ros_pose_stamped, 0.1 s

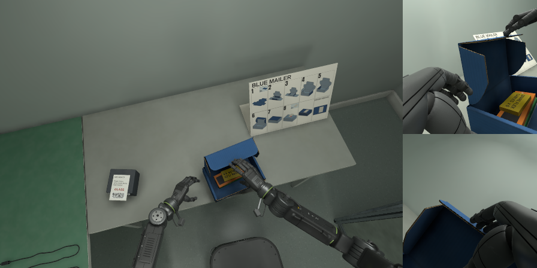R 487 31 998, 56 42 -71, 65 31 69, 81, tips 12 -10 103, 18 89 104, 3 89 105, -11 90 102, -24 88 86. L 471 205 934, 10 -68 -73, -86 31 -41, 61, tips 12 -2 105, 18 -76 105, 4 -76 105, -11 -77 102, -23 -76 91. Base. Camera 274 190 1947, 40 -5 -92, -20 -98 -3
right_pose: {position: {x: 0.4872, y: 0.0315, z: 0.9984}, orientation: {x: 0.474, y: 0.795, z: 0.350, w: 0.144}}
right_gripper: {position: 0.0806}
right_thumb: {thumb_x: 0.0124, thumb_y: -0.0105, thumb_z: 0.1032}
right_index: {index_x: 0.0180, index_y: 0.0892, index_z: 0.1042}
right_middle: {middle_x: 0.0029, middle_y: 0.0889, middle_z: 0.1046}
right_ring: {ring_x: -0.0105, ring_y: 0.0903, ring_z: 0.1020}
right_little: {little_x: -0.0237, little_y: 0.0878, little_z: 0.0857}
left_pose: {position: {x: 0.4707, y: 0.2051, z: 0.9343}, orientation: {x: 0.480, y: -0.796, z: 0.342, w: 0.141}}
left_gripper: {position: 0.0611}
left_thumb: {thumb_x: 0.0124, thumb_y: -0.0024, thumb_z: 0.1045}
left_index: {index_x: 0.0179, index_y: -0.0763, index_z: 0.1053}
left_middle: {middle_x: 0.0036, middle_y: -0.0761, middle_z: 0.1053}
left_ring: {ring_x: -0.0107, ring_y: -0.0767, ring_z: 0.1021}
left_little: {little_x: -0.0229, little_y: -0.0762, little_z: 0.0910}
base: {forward: 0.0000, left: 0.0000, turn_left: 0.000}

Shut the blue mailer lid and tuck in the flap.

right_pose: {position: {x: 0.4872, y: 0.0314, z: 0.9980}, orientation: {x: 0.474, y: 0.795, z: 0.349, w: 0.144}}
right_thumb: {thumb_x: 0.0124, thumb_y: -0.0105, thumb_z: 0.1035}
right_index: {index_x: 0.0180, index_y: 0.0891, index_z: 0.1038}
right_middle: {middle_x: 0.0039, middle_y: 0.0889, middle_z: 0.1056}
right_ring: {ring_x: -0.0107, ring_y: 0.0898, ring_z: 0.1018}
right_little: {little_x: -0.0238, little_y: 0.0881, little_z: 0.0862}
left_pose: {position: {x: 0.5111, y: 0.2139, z: 0.9588}, orientation: {x: 0.585, y: -0.690, z: 0.367, w: 0.215}}
left_gripper: {position: 0.0607}
left_thumb: {thumb_x: 0.0123, thumb_y: -0.0021, thumb_z: 0.1045}
left_index: {index_x: 0.0171, index_y: -0.0757, index_z: 0.1052}
left_middle: {middle_x: 0.0036, middle_y: -0.0763, middle_z: 0.1053}
left_ring: {ring_x: -0.0106, ring_y: -0.0764, ring_z: 0.1021}
left_little: {little_x: -0.0229, little_y: -0.0767, little_z: 0.0908}
